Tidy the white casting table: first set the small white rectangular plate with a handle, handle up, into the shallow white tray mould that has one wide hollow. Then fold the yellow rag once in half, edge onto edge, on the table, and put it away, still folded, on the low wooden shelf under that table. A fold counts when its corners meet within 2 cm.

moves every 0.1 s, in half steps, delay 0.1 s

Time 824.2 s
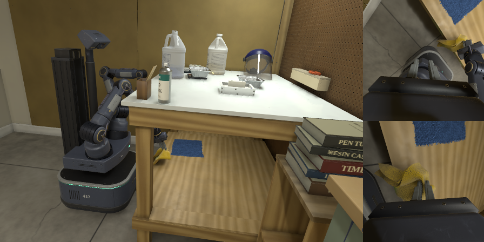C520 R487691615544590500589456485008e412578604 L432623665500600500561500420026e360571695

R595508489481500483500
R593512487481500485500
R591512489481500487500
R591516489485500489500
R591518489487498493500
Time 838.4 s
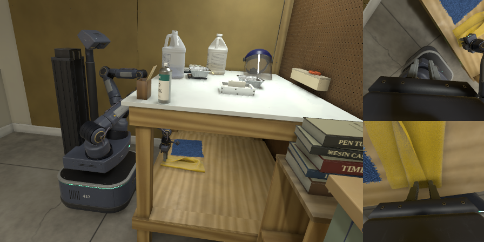C520 R483710611500600500480500402026e429596606 L432623665500600500561500420026e360571695

R500518498
R502510498500498500500e500510504
R500504500
hold
hold
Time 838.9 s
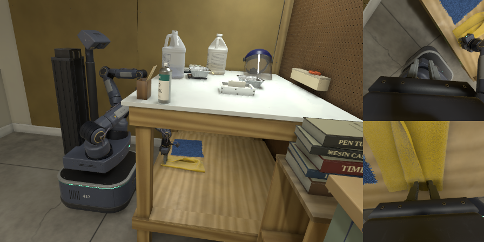C520 R484713611500600500482500402026e430598606 L432623665500600500561500420026e360571695

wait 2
R500502498498500500500
R500502498494500500500
R500500500492500501500
R500500500490498501500
R500500498490500501500
R500502498492500501500
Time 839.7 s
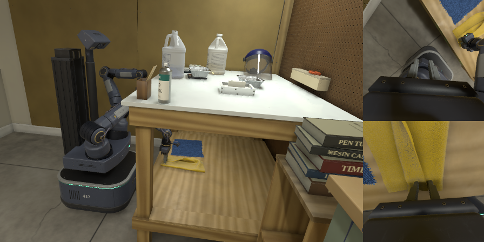C520 R484713611499600495482495402026e428600609 L432623665500600500561500420026e360571695

R498502498
hold
R500502498498500500500
hold
hold
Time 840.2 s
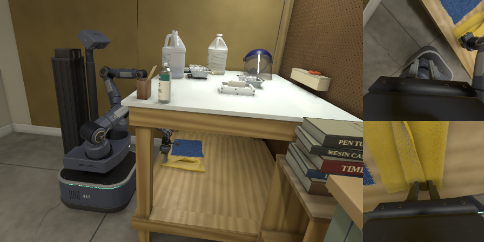C520 R484713611499600492482492402026e427601610 L432623665500600500561500420026e360571695

R498502498500500500490
R498502498500500500490
R500502498500500500490
hold
R498502498498500500491
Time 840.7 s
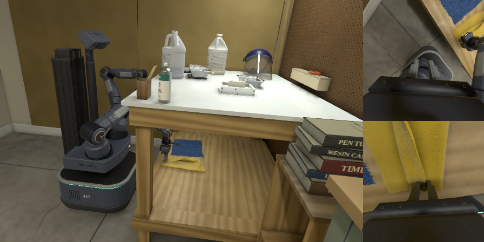C520 R484713611499600492482492402016e427601609 L432623665500600500561500420026e360571695

R498502498498500500492
R498502498500500500492
R498502498500502502492
hold
hold
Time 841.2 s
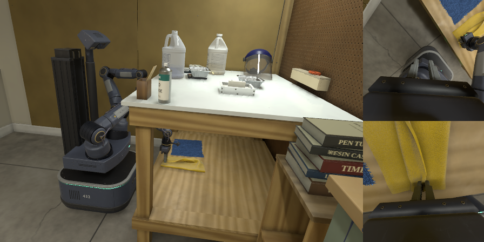C520 R484713611499600492482492402009e427601609 L432623665500600500561500420026e360571695

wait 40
R500500498
R500496498500500500500
R500492500
R498484504502500500500
R499474510504500500500
R501468518506500500500
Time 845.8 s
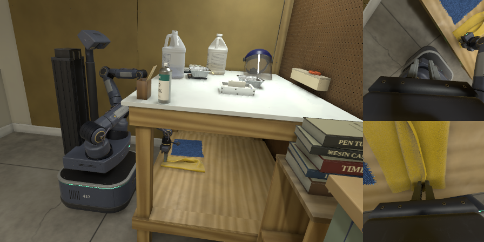C520 R484711612498600493482493402008e427599609 L432623665500600500561500420026e360571695

R504466524508500497500
R504472528508500497500
R502476528506502500500
R502484524504502500500
R501490514504500500500
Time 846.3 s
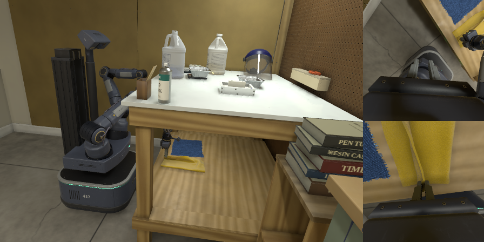C520 R484704617500600498482498402008e426595608 L432623665500600500561500420026e360571695

R500496506
hold
hold
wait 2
R500500504
R501502510500498500500
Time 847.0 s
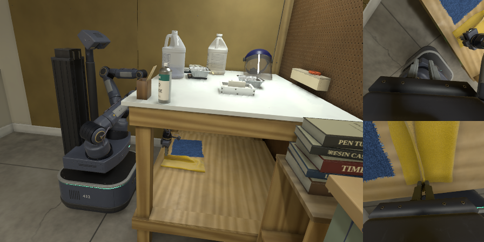C520 R485703620500600500482500402008e426595608 L432623665500600500561500420026e360571695

R499508518500496500500
R500516522500496500500
R500522526500496498500e497528516
R500526528500496498497e497530516
R500526524e501530514
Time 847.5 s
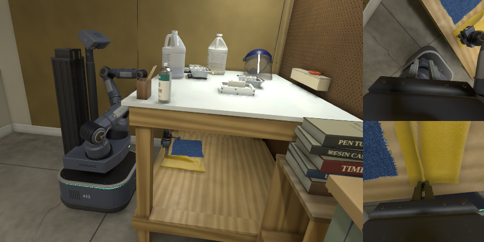C520 R485707625500600499485499401008e426600611 L432623665500600500561500420026e360571695

R499524518500500500505e505526508
R501516510502500500503e502518506
R500510506502500500510e502512504
Re502506502
hold
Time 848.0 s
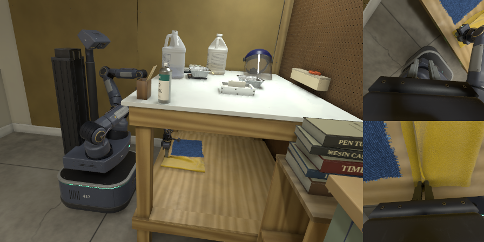C520 R485712629500600500485500401006e426604612 L432622665500600500561500420026e360571695

hold
hold
hold
R498498500500500500507
hold
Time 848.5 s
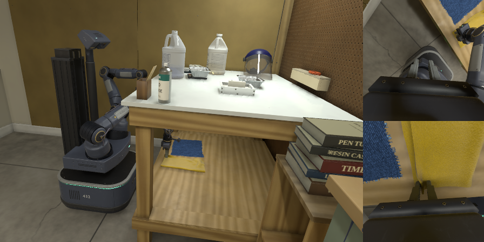C520 R485712629500600500485500401016e426604612 L432623665500600500561500420026e360571695

R500498500500500500503
R500496500
R502490500
R502478500
R506464500500500500504
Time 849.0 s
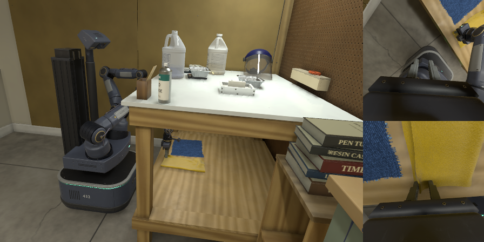C520 R485711629500600500485500401026e426603612 L432623665500600500561500420026e360571695

R512450495
R517438491
R521438482
R521446480
R517462483
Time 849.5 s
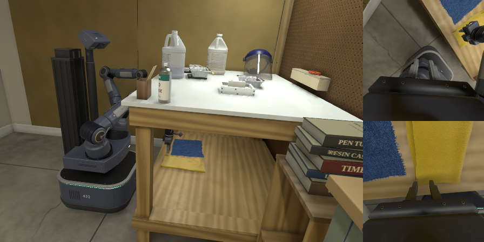C520 R489698626500600500485500401030e426596608 L432623665500600500561500420026e360571695

R511472489
R506488494
hold
hold
hold
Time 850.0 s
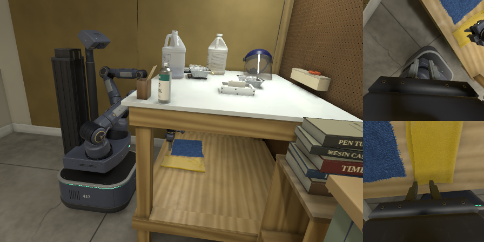C520 R491693624500600500485500401030e427594606 L432623665500600500561500420026e360571695

R506500500500502496500
R516500501502506494500
R530502504503512488500
R546506504505518482500
R557508506506520477500
R564508503508524475500e505526510
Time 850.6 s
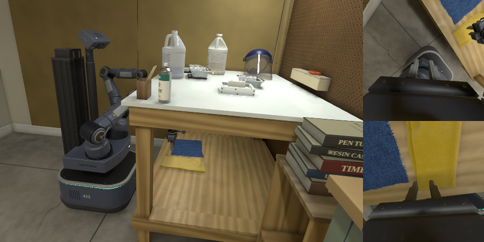C520 R499694625509600501476503403030e428597607 L432623665500600500561500420026e360571695

R571508505508526473500e505532512
R569508505508526473500e505536514
R571508505508526473500
R569508505508524471500
R569508505508524471500
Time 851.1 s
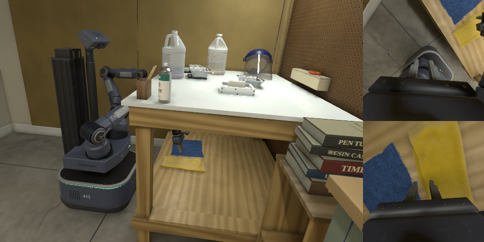C520 R517697626532595503457517411030e430606610 L432623665500600500561500420026e360571695

R568506503508526473500
R568506501508526473500
R568506503506524473500
R568506503506524473500
R568506501508526473500
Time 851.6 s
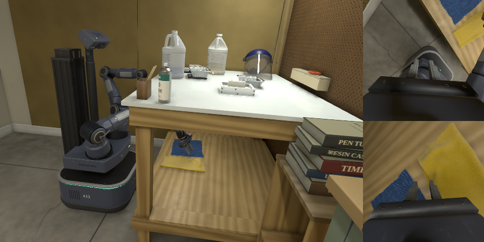C520 R533699627551586499446532422030e432618611 L432623665500600500561500420026e360571695

R562504501508524473500
R550502502506520477500
R536502501503514484500
R522500500503508490500
R510500499
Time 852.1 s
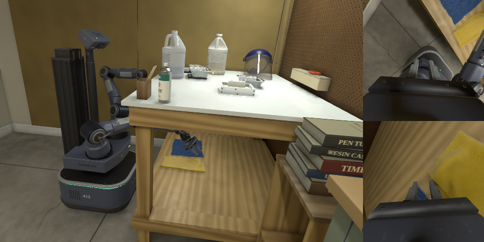C520 R547700627567574491439547436030e437635608 L432623665500600500561500420026e360571695

hold
hold
hold
R496498496500504502510
R493496492502508504520
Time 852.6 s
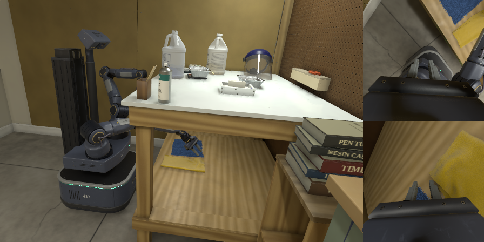C520 R548700627567574491439548437030e438635608 L432623665500600500561500420026e360571695

R487496485507512510500
R480496477509518515531
R474494470512522519500
R469494468514526521516
R469494468514528523500
